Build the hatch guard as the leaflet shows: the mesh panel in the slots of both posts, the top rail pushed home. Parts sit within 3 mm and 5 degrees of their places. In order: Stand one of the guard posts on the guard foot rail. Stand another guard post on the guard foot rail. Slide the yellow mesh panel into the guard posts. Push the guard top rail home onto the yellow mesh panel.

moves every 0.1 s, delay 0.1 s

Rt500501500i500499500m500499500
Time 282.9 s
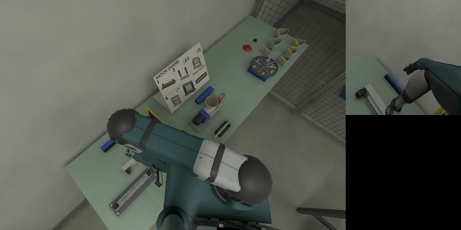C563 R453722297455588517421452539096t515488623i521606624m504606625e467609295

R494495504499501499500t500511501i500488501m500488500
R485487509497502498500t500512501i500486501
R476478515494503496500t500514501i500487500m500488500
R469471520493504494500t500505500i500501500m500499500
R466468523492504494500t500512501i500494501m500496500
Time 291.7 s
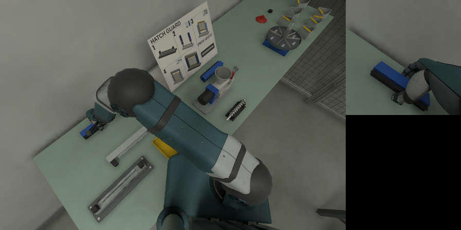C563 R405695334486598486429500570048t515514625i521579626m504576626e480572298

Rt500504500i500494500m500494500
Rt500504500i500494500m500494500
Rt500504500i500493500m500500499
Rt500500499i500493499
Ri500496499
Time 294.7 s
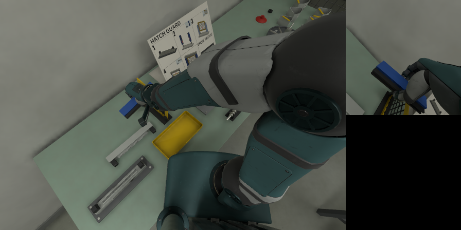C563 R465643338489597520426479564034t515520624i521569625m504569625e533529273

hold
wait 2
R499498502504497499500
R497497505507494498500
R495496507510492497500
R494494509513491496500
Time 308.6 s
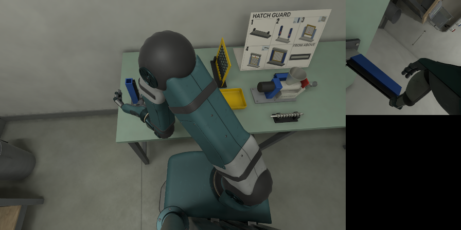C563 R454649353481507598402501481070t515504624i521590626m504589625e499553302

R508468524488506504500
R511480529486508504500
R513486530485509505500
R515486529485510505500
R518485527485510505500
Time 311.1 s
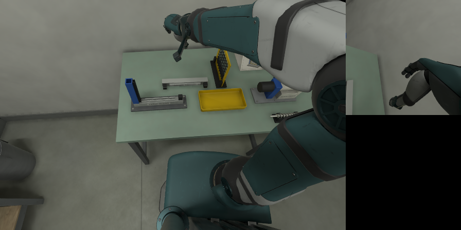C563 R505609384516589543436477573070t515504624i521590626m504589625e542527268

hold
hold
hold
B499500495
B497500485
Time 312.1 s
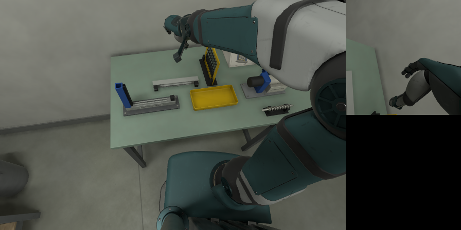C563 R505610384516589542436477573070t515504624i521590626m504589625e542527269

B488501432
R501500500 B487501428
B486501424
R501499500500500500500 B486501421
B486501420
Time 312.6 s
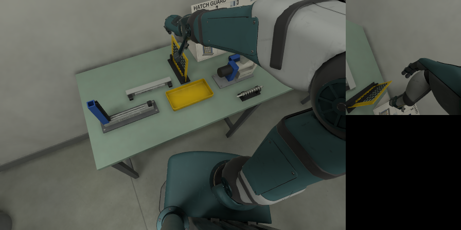C563 R505610384517589542436477573070t515504624i521590626m504589625e542527269

B486501421
B486501423
R500500499 B486501427
B487501432
B489501438
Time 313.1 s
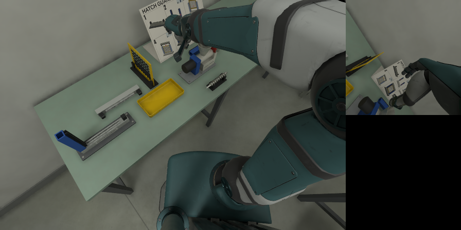C563 R505610385516589542436477573070t515504624i521590626m504589625e542527269

B491501447
B492501455
R500500500 B493500465
B495500475
R499500500 B497500485
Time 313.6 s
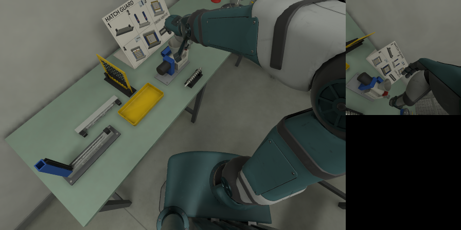C563 R505610384516589542436477573070t515504624i521590626m504589625e542527269

B500500494
R499500500 B507500498
B516500497
B526500495
B536500493
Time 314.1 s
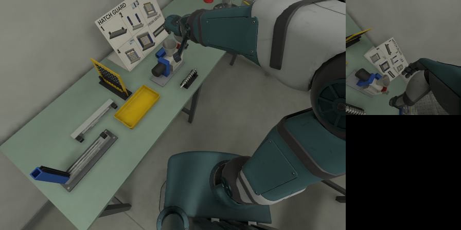C563 R504609385516589543436477573070t515504624i521590626m504589625e542527270

B544500491
B551500488
B558499486
B563499486
B566499487
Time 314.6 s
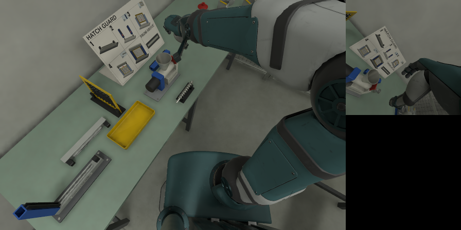C563 R505610385516589542436477573070t515504624i521590626m504589625e542527269

B568499486
B568499485
B567499486
B565499487
B560499488
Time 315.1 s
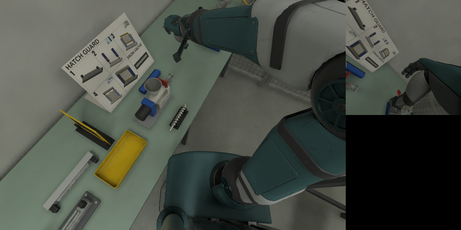C563 R504610384516589542436477573070t515504624i521590626m504589625e542527268

B555500489
B548500490
B539500490
B531500492
B522500495
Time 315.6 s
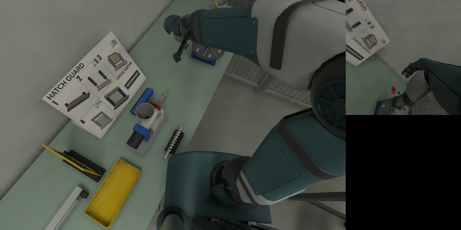C563 R504610384516589542436477573070t515504624i521590626m504589625e542527268

B511500497
hold
hold
hold
hold
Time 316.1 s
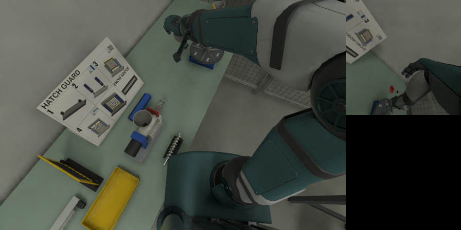C563 R504610384516589542436477573070t515504624i521590626m504589625e542527269

R496504501496502503500t500503500i500497500m500497501
R491507500493504506500t500506500m500498500
R487510501490507508500t500503500m500497500
R485513502487508509500t500507500i500496500m500497500
R485513502487509509500t500499500i500499500m500499500
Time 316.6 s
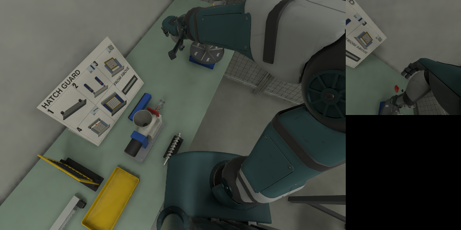C563 R501613384512594533442480579064t515508624i521587626m504587625e541528272

R484513502487510509500
R484513501487511509500
R484514500487511508500
R484514500487511507500
R484514500487512507500
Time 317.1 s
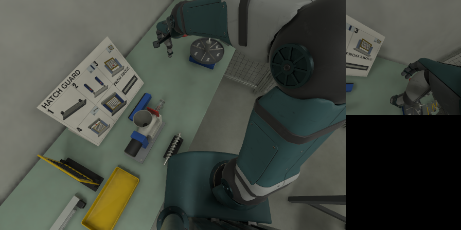C563 R492620384499600507461493592063t515508624i521586626m504586625e536530282

R484514499487513506500
R485514499487513506500
R485513499488513505500
R485513499488513504500
R485514499488514504500
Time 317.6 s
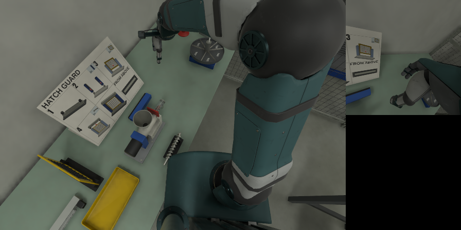C563 R483628383486598484484514598063t515507624i521586626m504586625e531534291

R486514498488514503500
R487514498488514502500
R487514498489515502500
R487513497489515501500
R488513496489515500500
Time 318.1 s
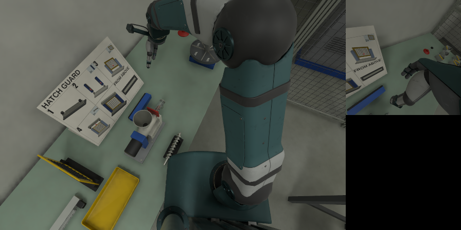C563 R475636382474591468509535593063t515507624i521586626m504586625e525539300

R488514496489515500500
R489514497490515499500
R490514496490516498500
R490514495490516498500
R490514495491516497500
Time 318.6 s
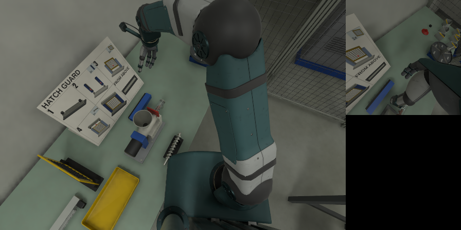C563 R469643379464584459535553577063t515507624i521586626m504586625e519545307

R491515496491516496500
R492514495491516496500
R492514494492516495500
R492514493492516495500
R492515494493516494500
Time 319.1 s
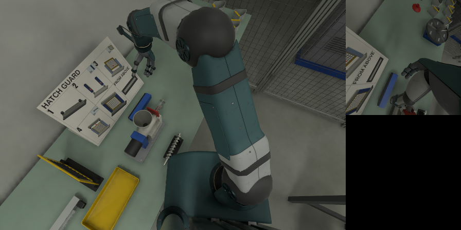C563 R463651376457579457559561553063t515507624i521586626m504586625e513552312

R493515494493516493500
R494515493493516492500
R495514492494515492500
R495513493494515491500
R495513493495515491500
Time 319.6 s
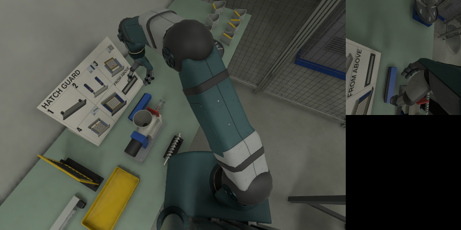C563 R459659373455580460579556524063t515507624i521586626m504586625e507561317

R496514492495515490500
R497514490495515489500
R497513490496515489500
R497512491497514489500
R498512491497514488500
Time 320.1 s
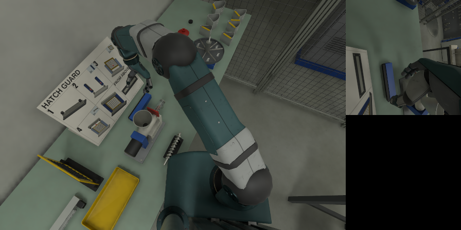C563 R457666368460585465591540494063t515507624i521586626m504586625e500570320

R500512491497514487500
R500512490498514487500
R499512490499513487500
R499512491499512487500
R500513492499511487500
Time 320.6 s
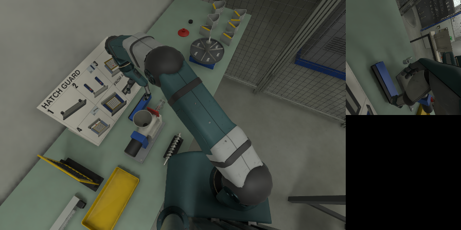C563 R457673363473592471593517468063t515507624i521586626m504586625e494581322

R501515492500510488500
R501517495500507492500
R501517498500503496500
R501512500
R501505500
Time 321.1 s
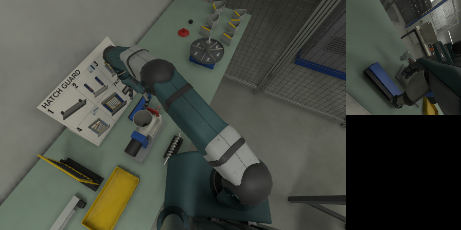C563 R457681360486595473589500454063t515507624i521586626m504586625e490592323

R500501501500500500500
hold
R500500500
hold
hold
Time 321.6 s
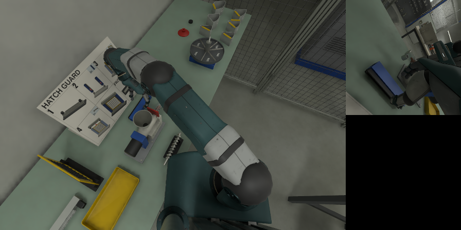C563 R457683360486595473589500454063t515507624i521586626m504586625e490593323

hold
hold
hold
R501500501
hold
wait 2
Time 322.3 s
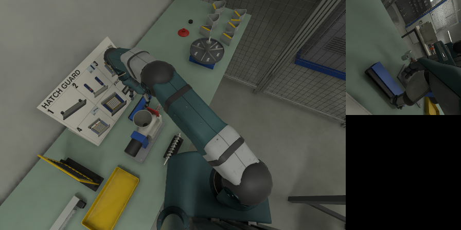C563 R458683360486595473589500454063t515507624i521586626m504586625e490593323

R500508500
R500517500
R500521500
R500520500
R500517499
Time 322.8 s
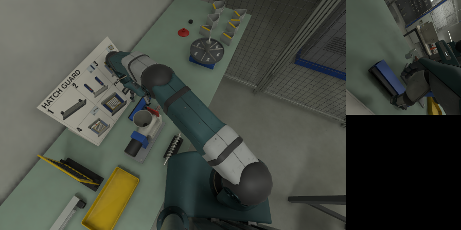C563 R458689360486595473589500454063t515507624i521586626m504586625e490598324

R500513499
R500507500
R500503500
hold
hold
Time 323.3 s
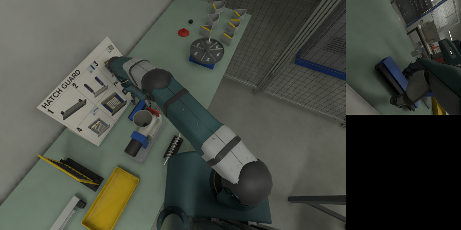C563 R457695360486595473589500454063t515507624i521586626m504586625e489602324

hold
Rt500505500i500496500m500495500
hold
Rt500505500i500496500m500495500
Rt500505500i500495500m500495500
Rt500504500i500495500m500495500
Rt500504500i500495500m500495500
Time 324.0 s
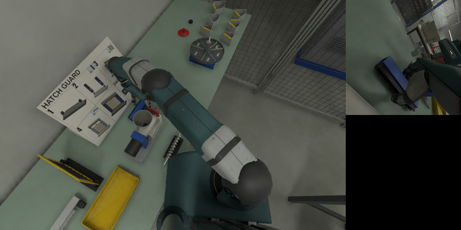C563 R457695360486595473589500454052t515513624i521581626m504580625e489602324

Rt500504500i500494500m500495500
Rt500504500i500494500m500495500
Rt500504500i500494500m500495500
Rt500504500i500494500m500495500
Rt500499500i500499500m500495500
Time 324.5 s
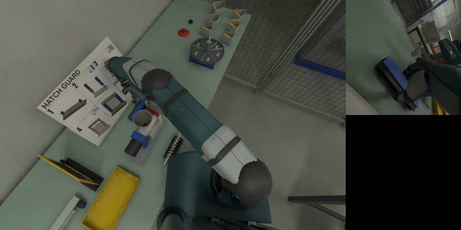C563 R457695360486595473589500454038t515519624i521572626m504572625e489602324

Rt500507499i500495499m500499500
Rt501516497i500490498m500497499
Rt502523495i499486496m500495498
hold
Rt502523495i499485496m500492498
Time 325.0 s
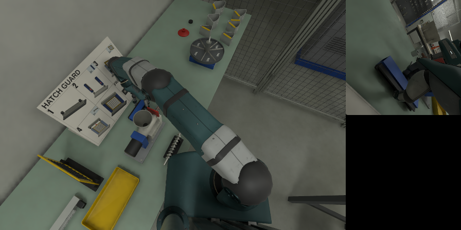C563 R457695360486595473589500454034t515521624i521569626m504570625e489602324

hold
hold
hold
R500486501501500501500
R499474501502499503500
R496472501504496508500
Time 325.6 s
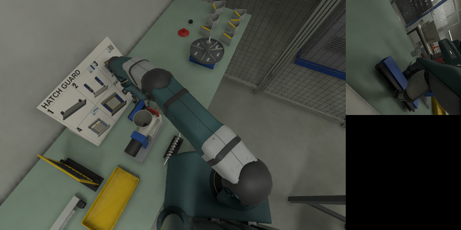C563 R457693360486595474589501454034t516521624i521570626m504570626e490600324

R492476501506493512500
R489479502507491513500
R489480501508491514500
R489480501509490513500t500522494m501492497
R488480500509490513500
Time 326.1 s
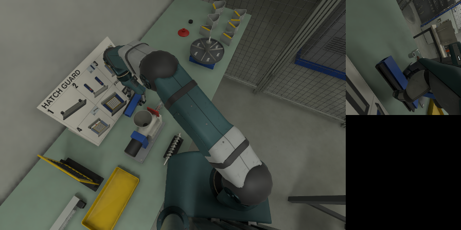C563 R452681361469593482592524468034t516521624i521570626m504570626e493579319

R488481500509490512500
R489480500509490512500
R491480499509490512500
R492480498509490511500
R493480497510490511500
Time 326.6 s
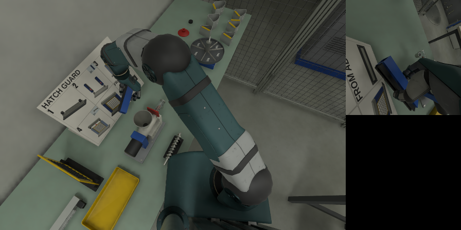C563 R445670362450586490587549491034t515521624i521570626m504570625e497563311

R494479497510490511500
R496479495511489510500
R497479494511489510500
R497477493511490510500
R497476492511490509500t503521495
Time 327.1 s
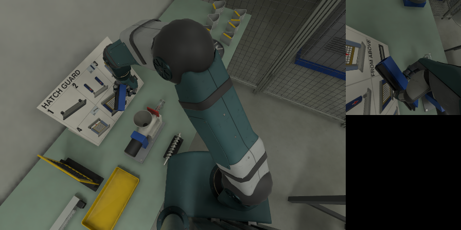C563 R441659360436576494574564519034t514521624i521570626m504571626e505549302

R498476491512490509500
R499476491512490509500
R500476490512490509500
R501475489512491508500
R501474488513491508500
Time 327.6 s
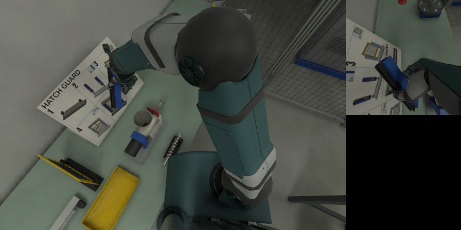C563 R440646355424565497557568547034t515521624i521570626m504570625e514539291

R501474487513490508500
R501475487514491507500
R501475488514491507500
R501476489513492507500
R502478489512493506500
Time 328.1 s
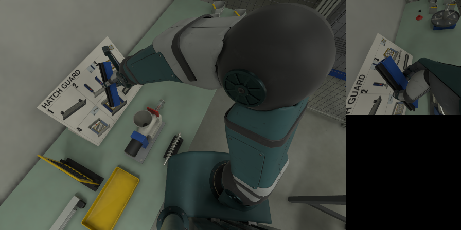C563 R440631349416555498537559572034t515521624i521570626m504570625e524532280

R502484492509495504500
R501490495506497503500
R500495497503498502500
R500498498
hold
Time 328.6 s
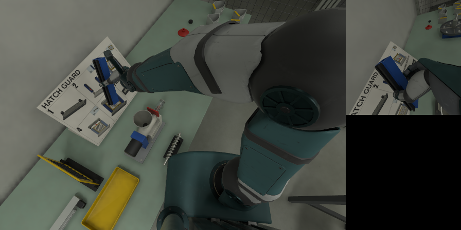C563 R441624345413549499527549583034t515521624i521570626m504570625e530529274

hold
hold
B499500499
B495500498
B490500497
B485500495
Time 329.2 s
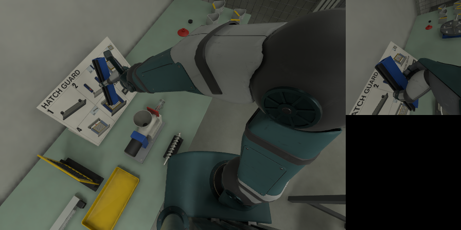C563 R441624345413549499526549583034t515521624i521570626m504570625e530529274

B479500494
B474500492
R500499499501500500500 B469500491
B464500489
R501499499 B460500488
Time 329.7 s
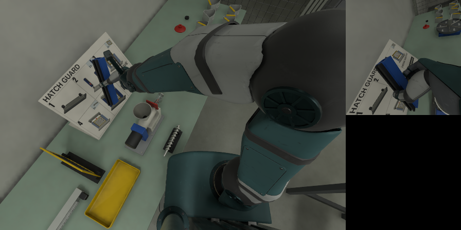C563 R440624345413549499526549583034t515521624i521570626m504570625e530529274

B455501486
B451501484
B447501485
B444501484
B440501483
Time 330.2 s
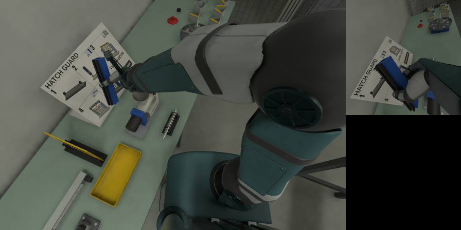C563 R441624345413549499526549583034t515521624i521570626m504570625e530529274

B437501482
B434501481
R500499500 B432501479
B430502478
B429502478
